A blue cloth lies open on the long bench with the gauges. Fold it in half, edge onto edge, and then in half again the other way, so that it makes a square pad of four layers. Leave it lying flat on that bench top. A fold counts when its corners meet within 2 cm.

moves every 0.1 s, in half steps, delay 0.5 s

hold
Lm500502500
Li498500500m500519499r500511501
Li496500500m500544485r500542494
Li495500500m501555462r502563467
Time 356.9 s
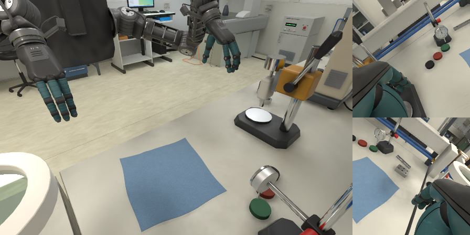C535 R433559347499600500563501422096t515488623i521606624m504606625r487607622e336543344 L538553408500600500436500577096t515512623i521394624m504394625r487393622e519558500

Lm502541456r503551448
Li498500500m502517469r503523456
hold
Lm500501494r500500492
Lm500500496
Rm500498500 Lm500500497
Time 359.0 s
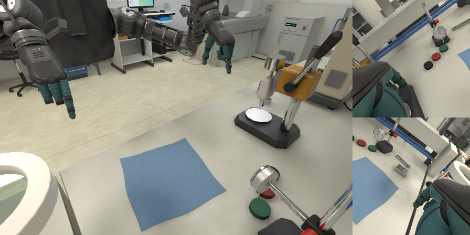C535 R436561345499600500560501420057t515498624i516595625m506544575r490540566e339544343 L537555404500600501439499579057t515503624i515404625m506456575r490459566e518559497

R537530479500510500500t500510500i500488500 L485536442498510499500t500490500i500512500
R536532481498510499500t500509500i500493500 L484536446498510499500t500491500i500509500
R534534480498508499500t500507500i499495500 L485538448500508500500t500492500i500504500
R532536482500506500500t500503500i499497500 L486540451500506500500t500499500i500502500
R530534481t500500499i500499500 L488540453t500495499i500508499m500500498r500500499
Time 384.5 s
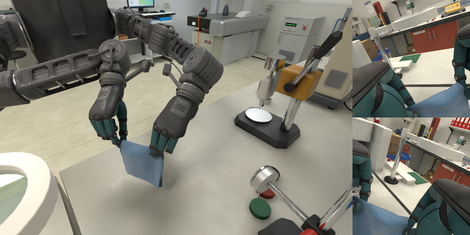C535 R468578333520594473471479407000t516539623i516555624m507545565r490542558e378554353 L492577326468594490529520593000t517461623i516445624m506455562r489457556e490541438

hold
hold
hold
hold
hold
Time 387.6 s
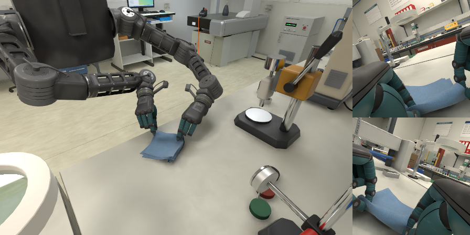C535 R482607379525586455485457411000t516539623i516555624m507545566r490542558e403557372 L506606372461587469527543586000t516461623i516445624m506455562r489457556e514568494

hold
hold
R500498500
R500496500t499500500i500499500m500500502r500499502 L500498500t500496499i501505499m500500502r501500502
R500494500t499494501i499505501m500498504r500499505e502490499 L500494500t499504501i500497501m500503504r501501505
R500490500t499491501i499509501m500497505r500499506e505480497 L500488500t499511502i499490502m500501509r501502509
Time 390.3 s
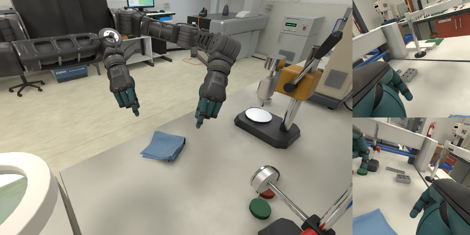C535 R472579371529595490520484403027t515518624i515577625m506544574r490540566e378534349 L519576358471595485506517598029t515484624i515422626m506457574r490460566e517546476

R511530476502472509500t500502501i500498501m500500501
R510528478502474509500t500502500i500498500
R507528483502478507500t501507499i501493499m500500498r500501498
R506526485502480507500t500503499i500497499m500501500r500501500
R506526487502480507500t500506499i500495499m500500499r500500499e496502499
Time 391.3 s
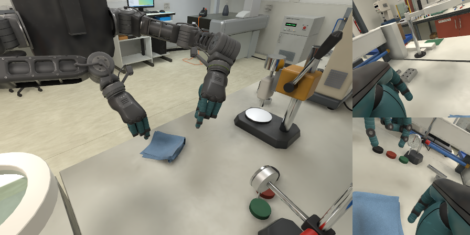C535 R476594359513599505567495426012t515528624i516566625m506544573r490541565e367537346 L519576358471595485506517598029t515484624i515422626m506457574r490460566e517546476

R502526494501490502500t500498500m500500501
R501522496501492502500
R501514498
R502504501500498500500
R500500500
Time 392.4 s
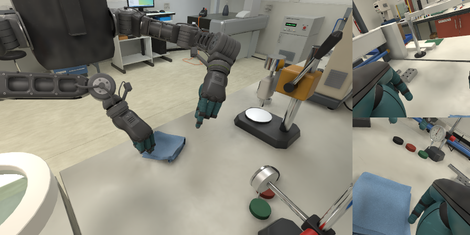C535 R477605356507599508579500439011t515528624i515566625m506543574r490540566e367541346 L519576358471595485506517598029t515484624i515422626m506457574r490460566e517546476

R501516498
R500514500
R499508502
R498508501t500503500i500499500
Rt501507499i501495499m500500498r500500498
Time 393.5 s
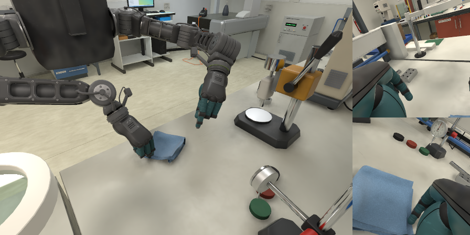C535 R477610355507599508579500439003t516533623i516560624m507543572r490540564e367543346 L519576358472595485506517598029t515484624i515422626m506457574r490460566e517546476

Rm500500499
Rt500497501m500500501r500501501
Rm500500503r500500502
Rt500497501r500500503
Rm500500503r500499502
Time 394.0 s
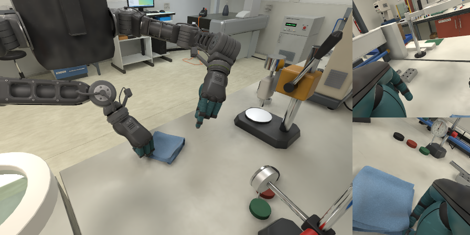C535 R477610355507599508579500439000t515536623i516558624m507544568r490540560e367543346 L519576358472595485506517598029t515484624i515422626m506457574r490460566e517546476

Rt500497501
Ri500503501r500500501
Rt500497501m499500501r500500501
Ri499503501m499500501
R498500501r500500501
R498494501m500500501
R498486499t500497501i500503501m500500501r500500501
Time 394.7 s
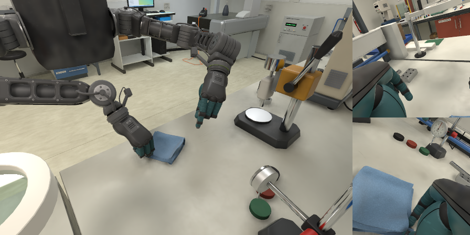C535 R477610355507599508579499439002t516535623i516560624m506543572r490541564e367543346 L519576358472595485506517598029t515484624i515422626m506457574r490460566e517546476

R499480498t500496500i500503500m500500502e499484498
R497472495t500492500i500507500r500500501e493480496
R494462492t500496500i500503500r500500501e491478495
R489454489t500493500i500507500
R485452486t500496500i500503500
R483448485t500494500i499505500
R481444485i499503500
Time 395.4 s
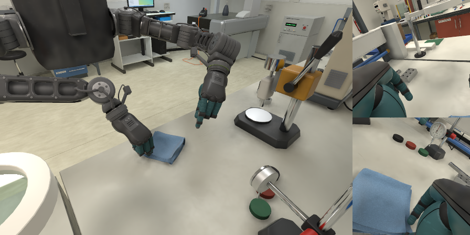C535 R477606355507599508579500439008t515530624i516564625m506543574r490541565e366540346 L519576358471595485506517598029t515484624i515422626m506457574r490460566e517546476

R478440482t500496500i500504500
R475440479i500503500e471468494 Le500500500
R481458485
hold
hold
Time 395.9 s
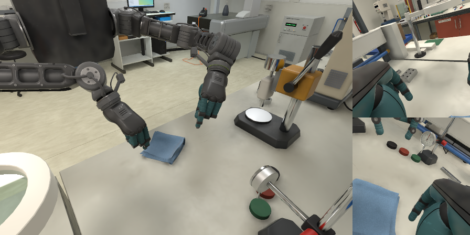C535 R473593352507599508579500439021t515522624i515572625m506543574r490541566e361534344 L519576358471595485506517598029t515484624i515422626m506457574r490460566e517546476

hold
hold
hold
hold
hold
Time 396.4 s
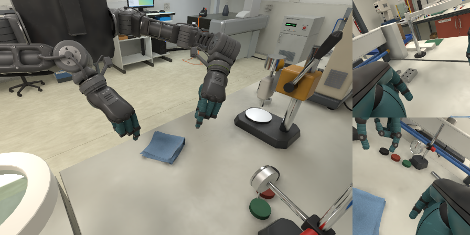C535 R469583348507599508579500439025t515519624i515575625m506543574r490541566e356530343 L519576358471595485506517598029t515484624i515422626m506457574r490460566e517546476

hold
hold
hold
hold
hold
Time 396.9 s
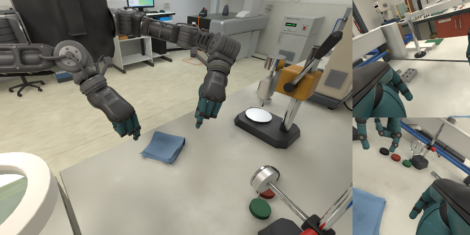C535 R469583348507599508579500439025t515519624i515575625m506543574r490541566e356530343 L519576358471595485506517598029t515484624i515422626m506457574r490460566e517546476

hold
hold
hold
hold
hold
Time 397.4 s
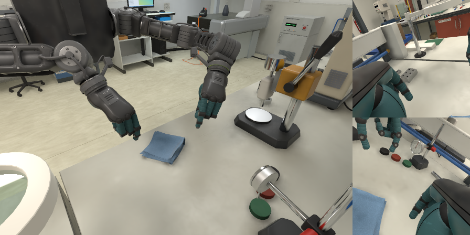C535 R469583348507599508579500439025t515519624i515575625m506543574r490541566e356530343 L519576358471595485506517598029t515484624i515422626m506457574r490460566e517546476

done
